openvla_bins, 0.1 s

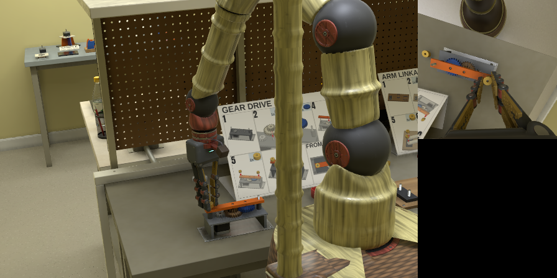R 1 164 1502, 6 94 35, -81 25 -53, 20. Base. Camera 783, -5 -93 -35

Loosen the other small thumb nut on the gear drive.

128 128 128 125 86 114 20 128 128 128
